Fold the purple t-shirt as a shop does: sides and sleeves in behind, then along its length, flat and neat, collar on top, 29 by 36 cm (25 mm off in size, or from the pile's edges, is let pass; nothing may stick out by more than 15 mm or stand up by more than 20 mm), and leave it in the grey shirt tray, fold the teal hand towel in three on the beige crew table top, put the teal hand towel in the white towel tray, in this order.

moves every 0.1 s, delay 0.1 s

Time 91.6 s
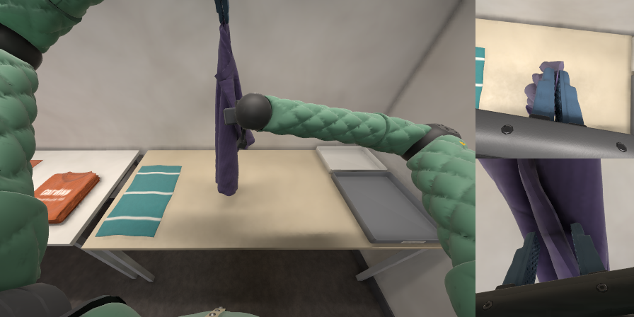C541 R499573388479548585403500477036e634568336 L492504404508582556599500486004e377511348

hold
hold
R501498498500500500464
R501498498
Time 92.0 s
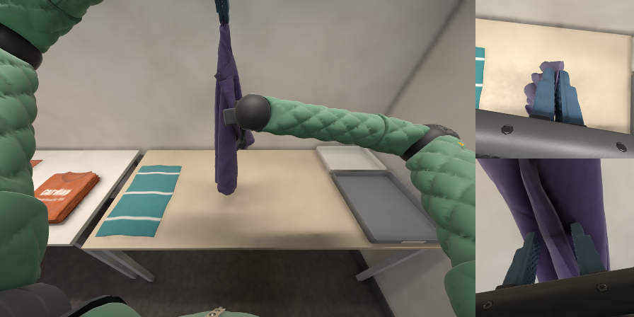C541 R499573388479548585403500477036e633569336 L492504404508582556599500486004e377511348

hold
hold
hold
hold
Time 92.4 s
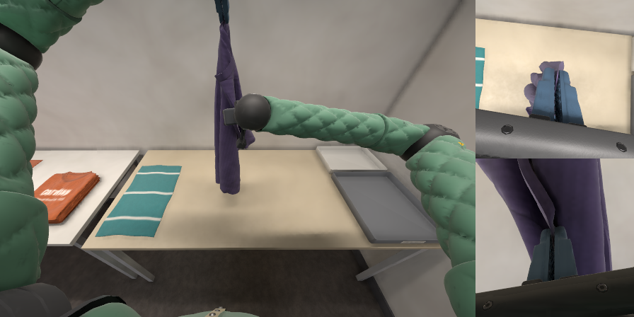C541 R499573388479548585403500476003e633568336 L492504404508582556599500486004e377511348

hold
hold
hold
hold
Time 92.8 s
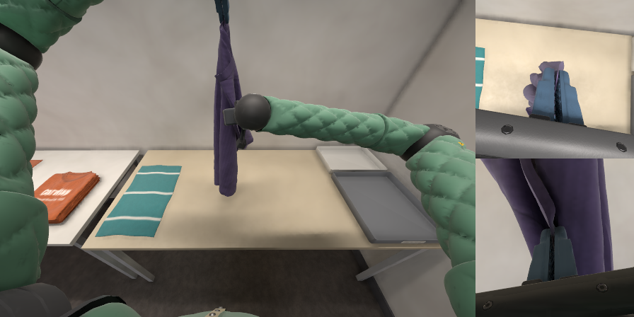C541 R499573388479548585403500476003e633568336 L492504404508582556599500486004e377511348

hold
hold
hold
hold
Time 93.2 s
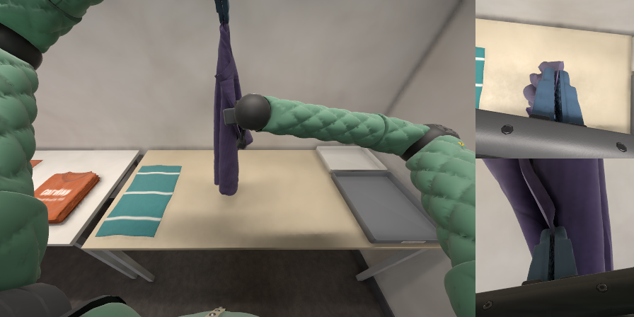C541 R499573388479548585403500477003e633568336 L492504404508582556599500486004e377511348

hold
hold
hold
hold
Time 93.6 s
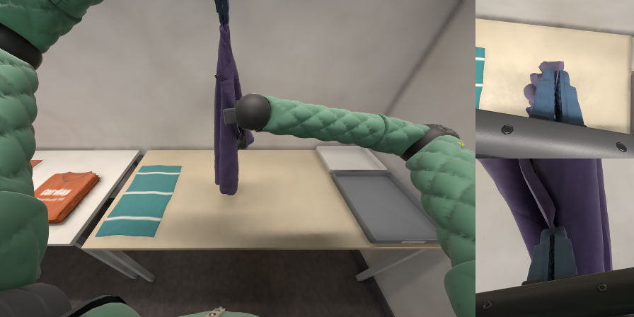C541 R499573388479548585403500476003e633568336 L492504404508582556599500486004e377511348

hold
hold
hold
hold
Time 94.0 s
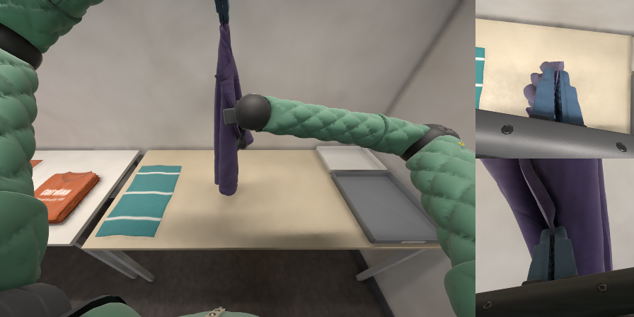C541 R499573388479548585403500476003e633568336 L492504404508582556599500486004e377511348

hold
hold
hold
hold
hold
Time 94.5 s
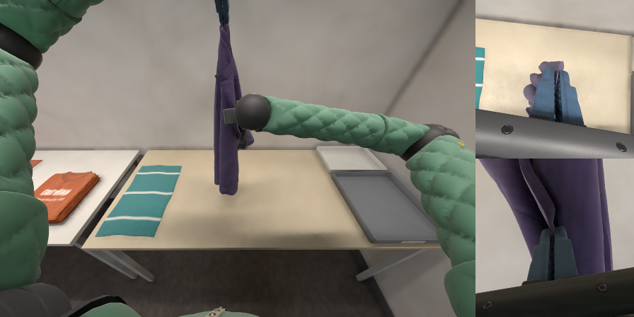C541 R499573388479548585403500476003e633568336 L492504404508582556599500486004e377511348

hold
hold
hold
hold
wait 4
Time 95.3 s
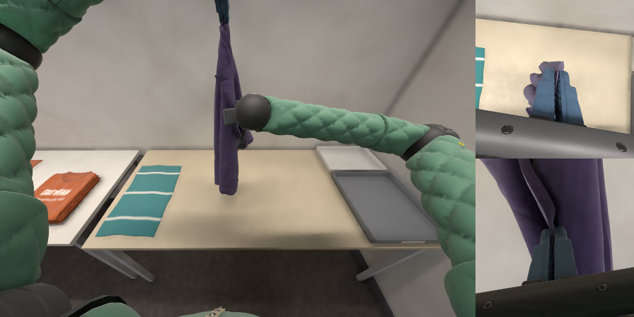C541 R499573388479548585403500476003e633568336 L492504404508582556599500486004e377511348

hold
R504497498500500499500 L501499498500501500500
R507495498 L500500498
R512492499500499497500 L498501499500502499500
R516490499500498496500 L498503499501504499500
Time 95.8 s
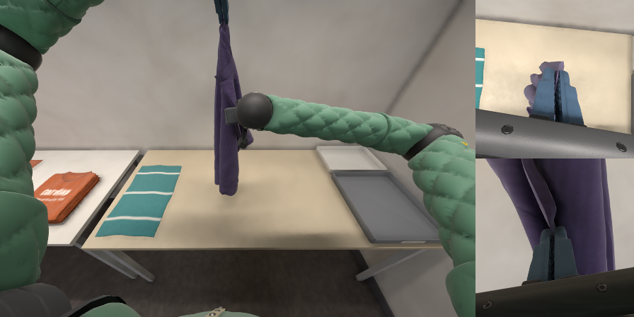C541 R501572388480549585403501476003e634568336 L492505404508582556599500485004e376512348

R521487499500498495500 L496505499501505499500
R524485499500498494500 L495506499501506499500
R528482500500498492500e524481484 L493507500501507498500
R531480501499497491500e525479482 L493509500502508498500
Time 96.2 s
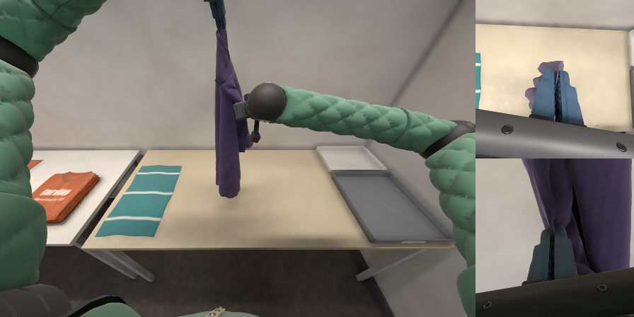C541 R509567388481550584404509473003e641563332 L490508405514581556597498478004e372515347

R532479501499497491500 L493510500502508498500
R533479500499496490500 L493512500502508497500
R535475501500496489500 L492511501502509497500
R535476501500496489500 L492513500502510497500
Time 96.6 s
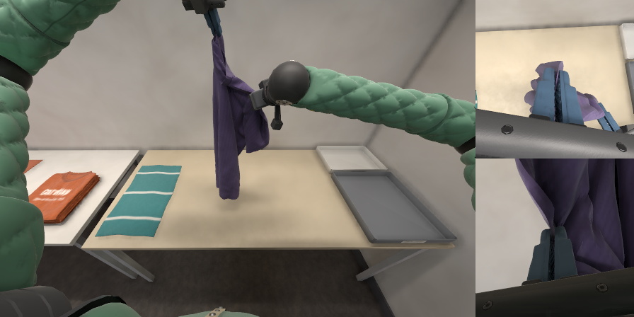C541 R522559389484554583408522468003e651554324 L486512406524579557594496467004e365522345

R534475501500496489500e520479478 L493514500502510498500
R531474501499496488500e517480481 L494513500502510497500
R530474501499496488500e514483483 L494513500502510497500
R527475502499496488500e512485485 L494514500502511497500
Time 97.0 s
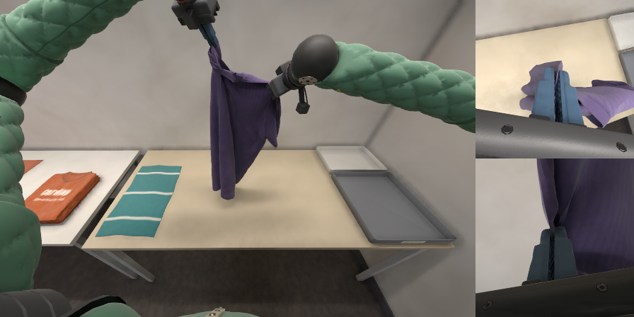C541 R535549391489557582415536463003e660545315 L483519407535576555588493454004e357531342

R524475503500497488500 L495514499502511498500
R520476502500497489500 L496514499502510498500
R514478502500496489500 L498513498502509497500e493516496
R510478502499496490500 L500513498502508497500e493515496
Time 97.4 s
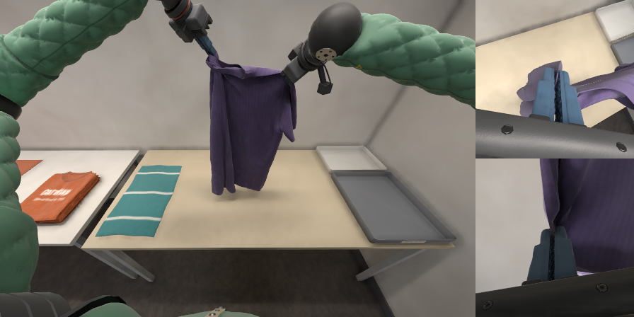C541 R545539392494559581424549458003e664537309 L481525407545573551580492441004e351538338

R506480501498496491500 L502513498503508498500e495516498
R503479501497495491500 L505514497503508497500e496517499
R502479502496494491500 L508515496504508497500
R502478501495494491500 L511517496505508496500
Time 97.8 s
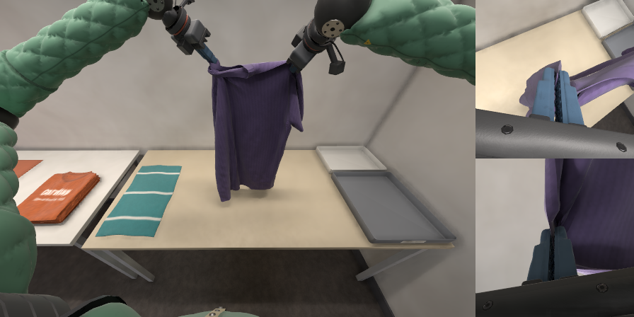C541 R546532394496562578434558451003e663531308 L482532407554569548573491432004e347544335

R503477501495493490500 L515519495505509496500
R502476501495493490500 L517519494505509496500
R502476501495493490500 L519519493506509496500
R502476501495493490500 L521520493506509496500
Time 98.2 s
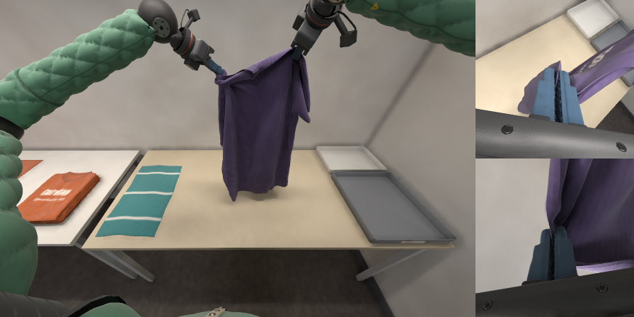C541 R547523395498568573448562441003e660524309 L488540406563563546564492423004e346551334

R503476501495492490500 L522521492505509496500
R503476501495493490500e493495506 L523521492505509496500e506518506
R503477501495493490500e488484505 L523521491505509496500
R502478500495494490500 L523519492505508496500
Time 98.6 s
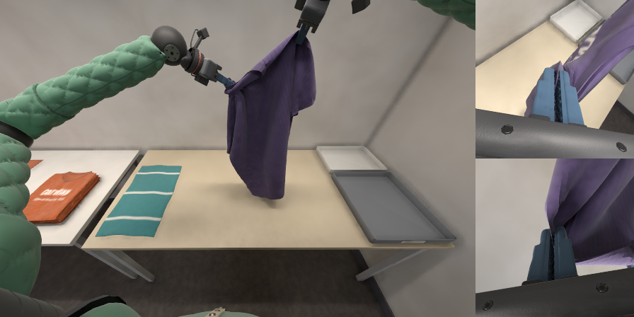C541 R547514396501574567464563431003e656517311 L496548403572555542553494416004e346558335

R502476499496494491500 L523519491505508496500
R502481499496494492500 L521519491505507497500
R503482500496494493500 L519516493504506498500
R503483500497495493500 L518515494503506498500
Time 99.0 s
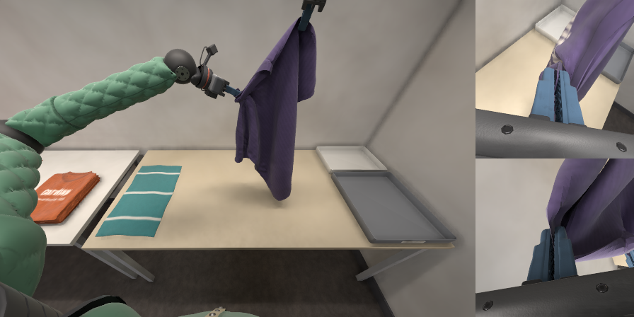C541 R548507397505578563479562425003e652509311 L505556400579548537544498410004e348564337

R503485499498496494500 L516513494503505498500
R503487499498497495500 L513511495502504499500
R502489498 L509508495502503500500
R502491498499499499500 L506506496
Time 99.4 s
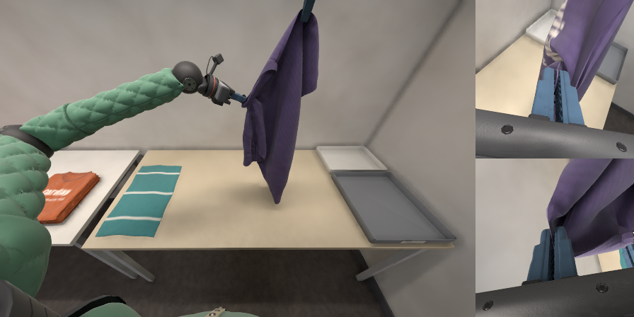C541 R548503397508580559489560421003e649506312 L511561399583544534538499407005e350569338

L503505497501501501500
R503494497501500500500
hold
hold
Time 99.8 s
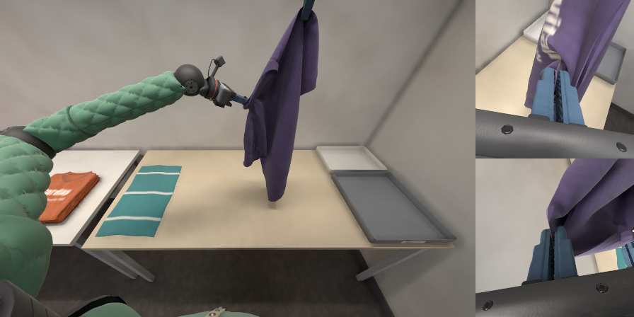C541 R548502397508580559490560420003e648505312 L512562398584543533537500407005e351570339

hold
R502495498
hold
hold
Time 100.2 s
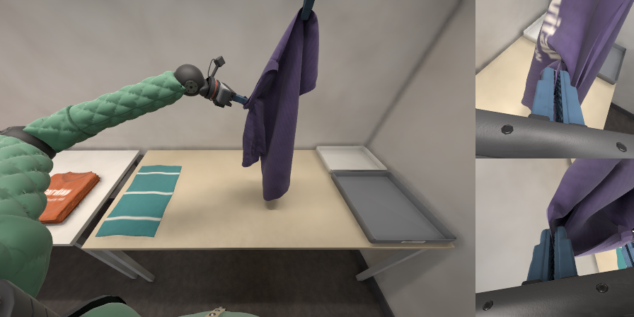C541 R548502397508580559490560420003e648505312 L511562398584543533537500407005e351570339

hold
hold
hold
hold
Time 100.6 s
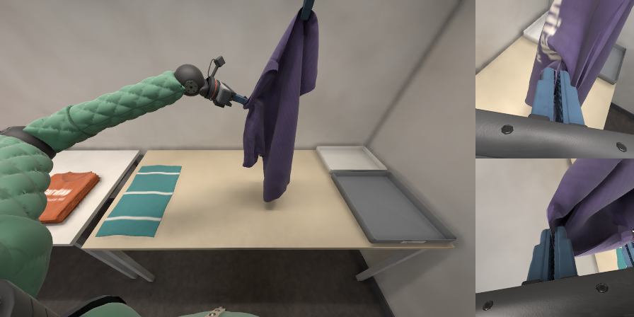C541 R548502398508580559490560420003e648505312 L511562398584543533537500407005e351570339

hold
hold
hold
hold
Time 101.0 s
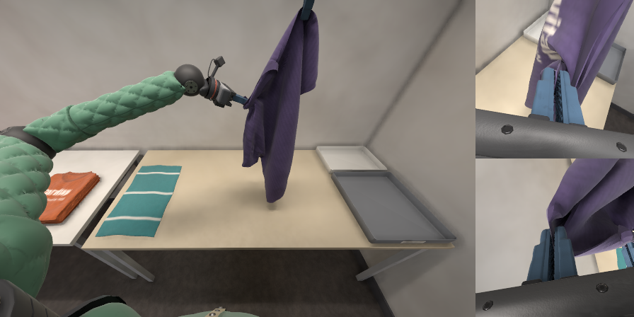C541 R548502398508580559490560420003e648505312 L511562398584543533537500407005e351570339

hold
hold
hold
hold
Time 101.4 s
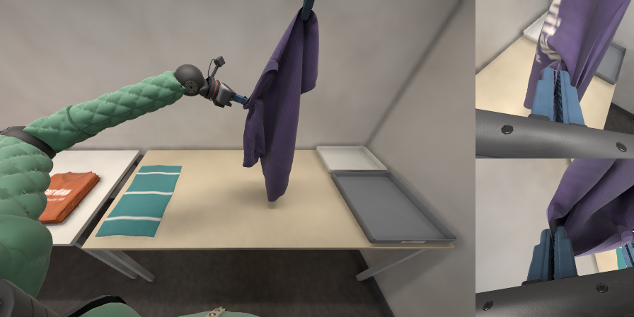C541 R548502398508580559490560420003e648505312 L511562398584543533537500407005e351570339

hold
hold
hold
hold
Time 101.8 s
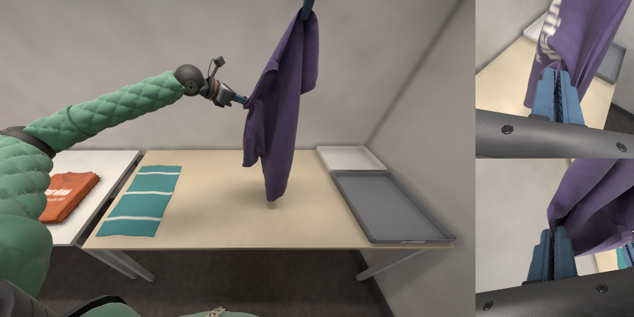C541 R548502398508580559490560420003e648505312 L511562398584543533537500407005e351570339

hold
hold
hold
hold
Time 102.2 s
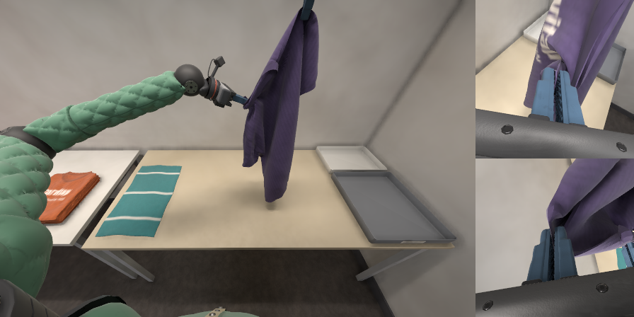C541 R548502398508580559490560420003e648505312 L511562398584543533537500407005e351570339

hold
hold
hold
hold
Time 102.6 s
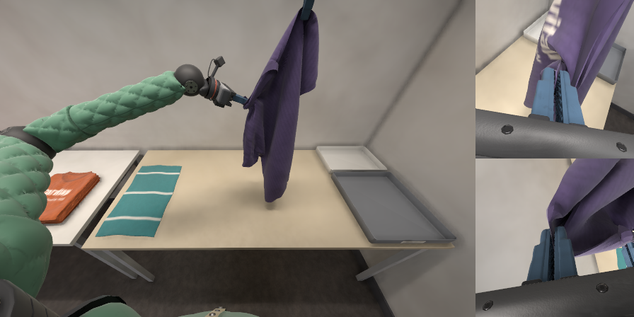C541 R548502398508580559490560420003e648505312 L511562398584543533537500407005e351570339

hold
hold
L501502498500500502519
hold
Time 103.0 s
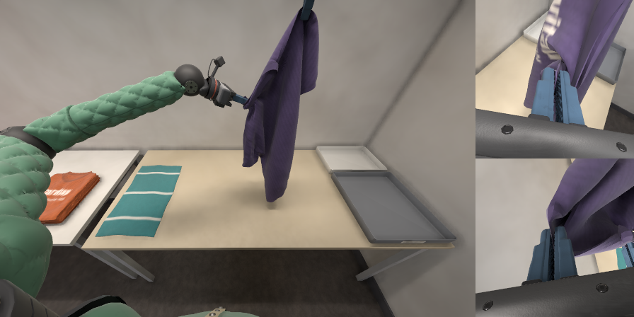C541 R548502398508580559490560420003e648505312 L511562398584543533537500407005e351570339

hold
hold
L501499498
hold
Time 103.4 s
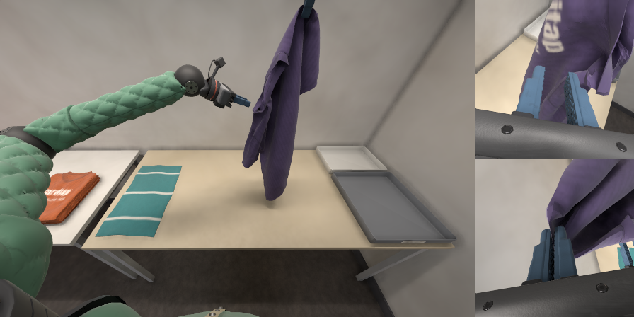C541 R548501397508580559489560421003e648504312 L511563398583544533537500407024e351570339

L501498499500500500500
hold
hold
hold
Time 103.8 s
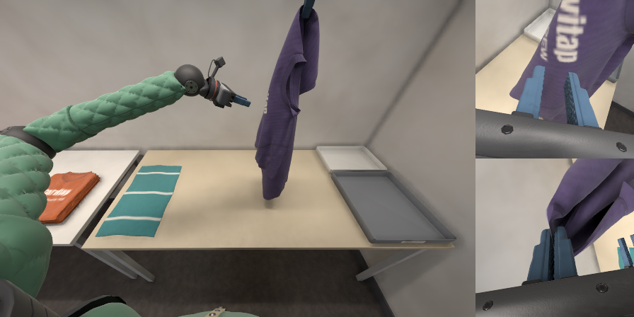C541 R548501397508580560489560421003e648505312 L511563399584544533537500407024e351570339

hold
hold
L503499497
L505499497
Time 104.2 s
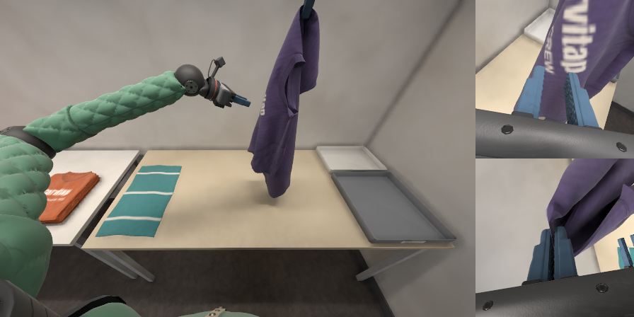C541 R548501397508580560489560421003e648505312 L511563398583544533537500407024e351570339

hold
hold
hold
hold
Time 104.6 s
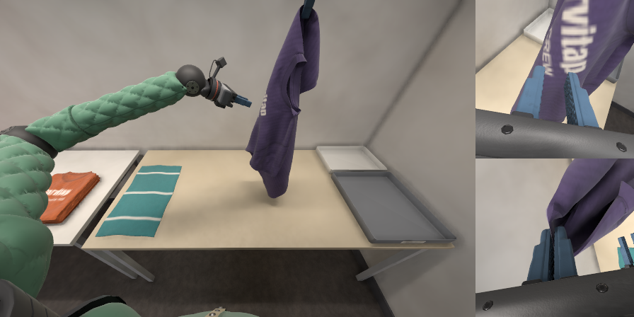C541 R548501397508580560489560421003e648505312 L512563398583544533537500407024e351570339

L497497497500500500504
L493494495500500500503
L488492493
L486490492
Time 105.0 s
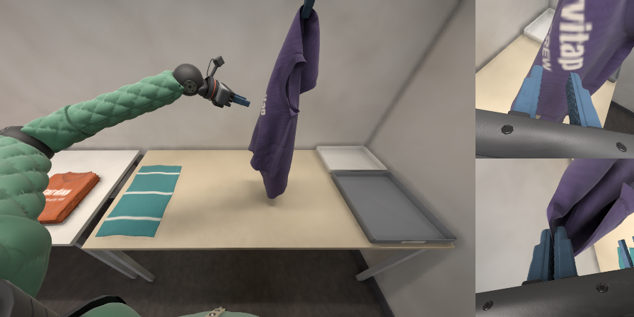C541 R548501397508580559489560421003e648505312 L510562397584544533537500407028e350570338

L484490491
L484489491
L484489492
L485490492500500500503
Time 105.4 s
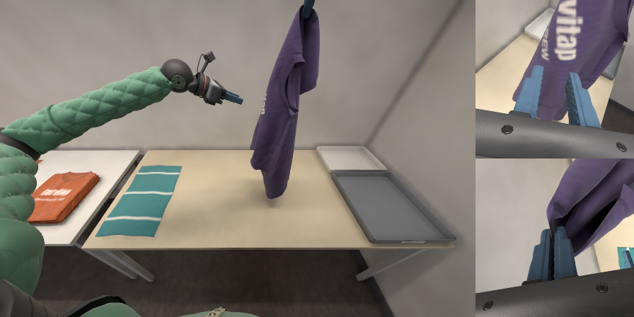C541 R548501397508580560489560421003e648505312 L503558395584544533537500407027e345568333

L488492493
L491493494
L495495496
hold
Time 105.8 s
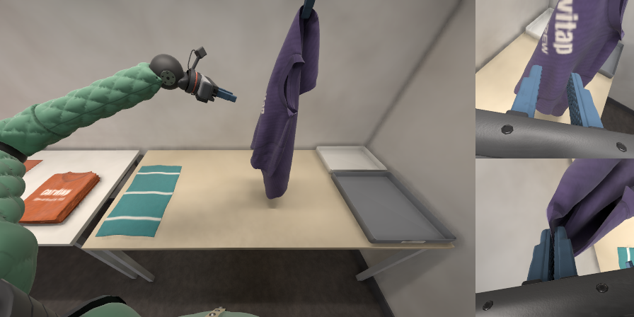C541 R548501398508580560489560421003e648505312 L498555393583544533537500407030e341567329

hold
hold
hold
hold
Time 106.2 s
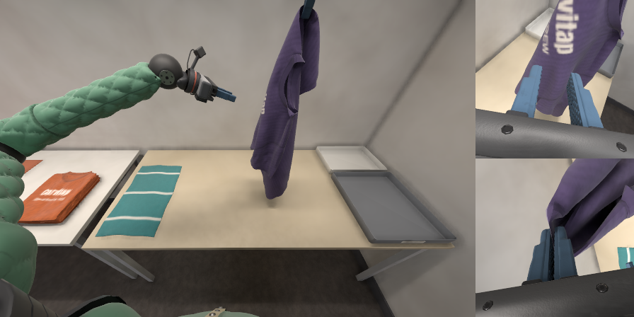C541 R548501398508580559489560421003e648505312 L498555393584544533537500407030e340567328

hold
hold
hold
hold
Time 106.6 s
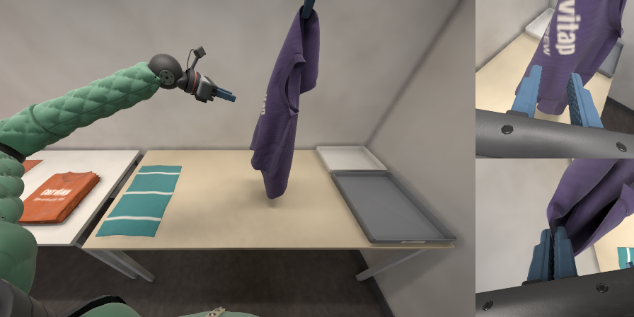C541 R548501397508580560489560421003e648505312 L498555393584544533537500407030e340567328

hold
hold
hold
hold
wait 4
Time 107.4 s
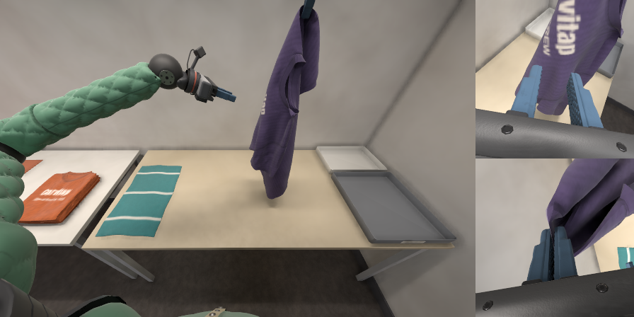C541 R548501398508580560489560421003e648505312 L498555393584544533537500407030e340567328

hold
hold
hold
hold
L503500496500499500505e504499504
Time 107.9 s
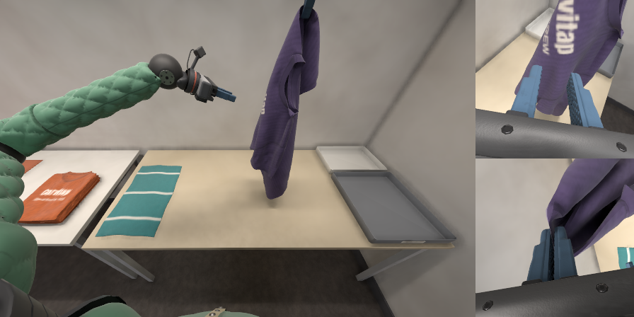C541 R548501398508580560489560421003e648505312 L498555393584544533537500407030e340567328

L505502493500498500503
L508505489501495500500
L511508485501493500500
L515511482500491500500
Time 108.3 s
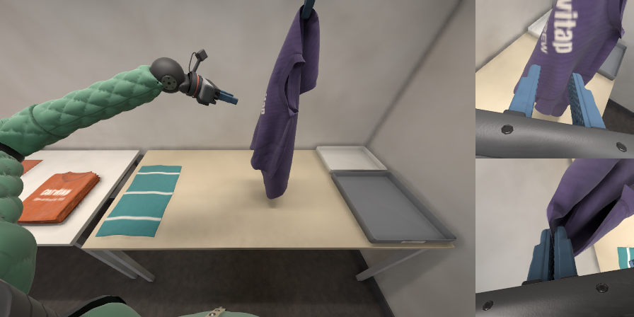C541 R548501397508580559489560421003e648505312 L500557390582544537541500409033e340566328

L517514480500489501503
L519517478500488501500
L520518476500487500504
L521519476500486500500
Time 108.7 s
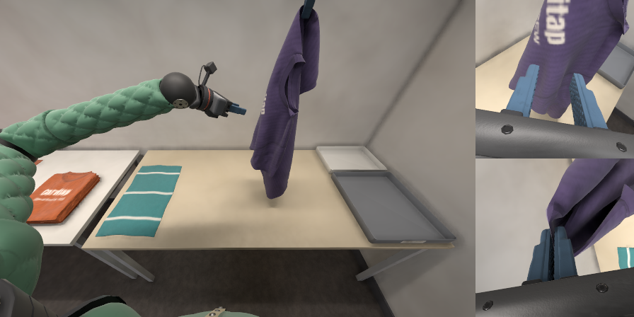C541 R548501398508580560489560421003e648505312 L506564382575544549555500416038e344569332

L521518478500485500500
L521518480500486500500
L521517482500486500500
L520516486500487500500e542517527
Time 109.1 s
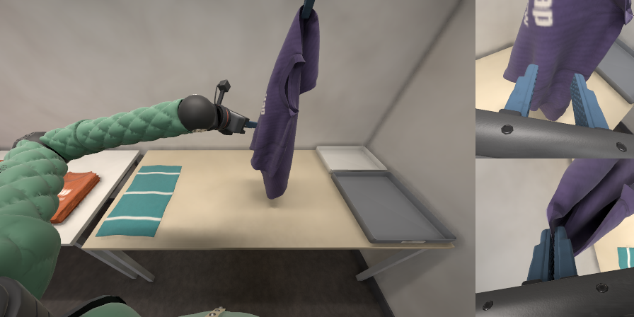C541 R548501398508580559489560421003e648505312 L514572374564544563571500429038e356577342

L520513489500488500505e540515525
L519512493501488500500e540514523
L519511494501488500503
L519512496501488500500
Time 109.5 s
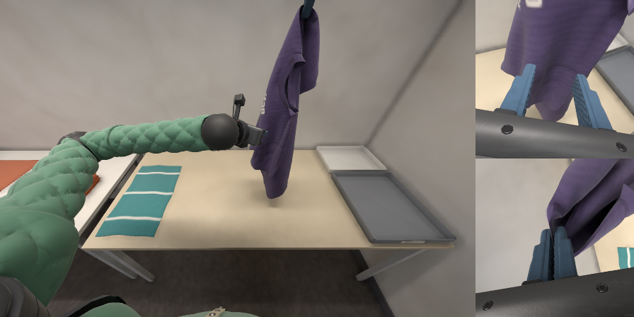C541 R548501397508580560489560421003e648504312 L522578371552543574582500443043e372583353

L520511496501488500500
L521512496501487500500
L521511496502487500500
L521511496502487500500e547512514
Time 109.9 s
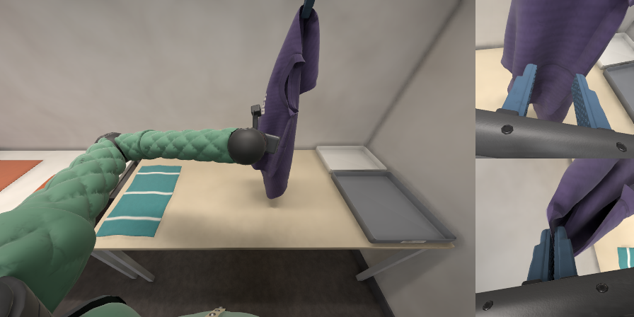C541 R548501397508580559489560421003e647504312 L530583370538542582591500458041e391589361

L520511496502487500500e546509512
L519509495501488499504
L518509495501488499500
L516508495501489500500
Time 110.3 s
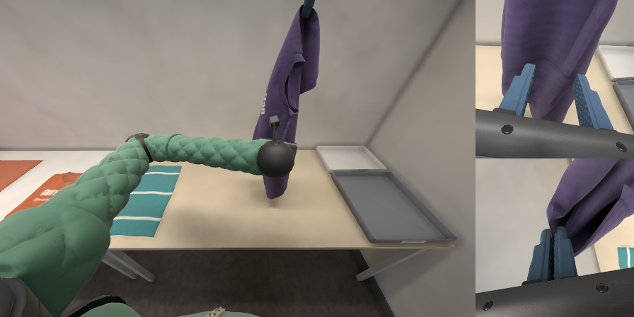C541 R548501397508580560489560421003e647504312 L538588368523540589597500475045e411593366

L514508496501490500500e532503504
L512506496501493500500e521478509
L509505497501494499500e517455512
L505502498500495500500e511454511
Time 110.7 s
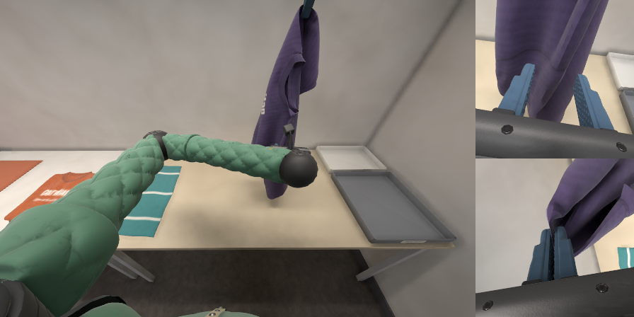C541 R548501397508580560489560421003e647504312 L544592367512539592599500487045e426592369

L502501499500497500500e507465506
Le501482502
hold
L499499498499500500500
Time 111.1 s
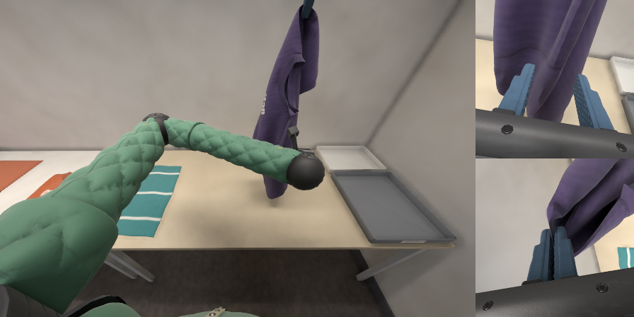C541 R548501397508580560489560421003e646504312 L545593367508538592600500491045e430577373

hold
hold
hold
hold
hold
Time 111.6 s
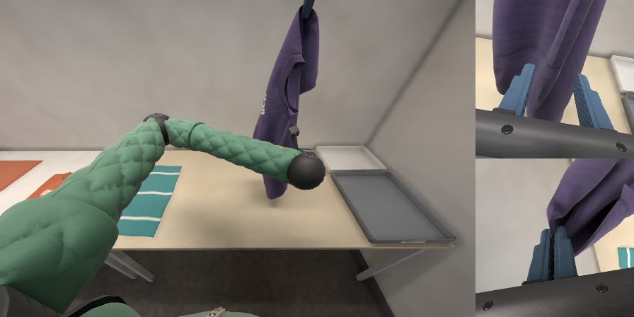C541 R548501397508580560489560421003e647504312 L546593367508539592600500491045e430577372

hold
hold
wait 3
L499500502
L500501505
